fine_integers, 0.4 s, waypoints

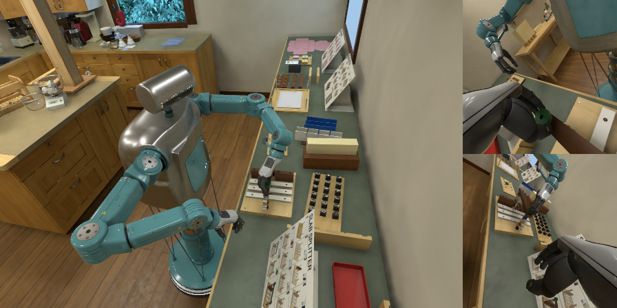R 358 -310 1075, 0 0 -100, 71 70 0, 33, tips 15 23 124, 22 70 125, 4 71 125. L 446 -25 1042, -1 0 -100, 37 93 -1, 27, tips 15 -26 124, 21 -68 125, 4 -67 125. Base. Camera 582 -832 1893, -25 73 -63, 96 25 -9
35794,-30988,107492,12091,28963,65,3275,1487,2284,12432,2152,7040,12507,407,7079,12513,44594,-2539,104175,-5954,-30782,66,2655,1454,-2635,12370,2105,-6833,12511,447,-6747,12469,0,0,0

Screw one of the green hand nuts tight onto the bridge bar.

35802,-30935,107422,12093,28972,62,3251,1467,2304,12389,2162,6956,12560,388,7075,12467,44536,-2468,103900,-10714,-29430,62,1182,1649,-4474,11812,2028,-5405,12115,443,-6206,12336,2,3,0
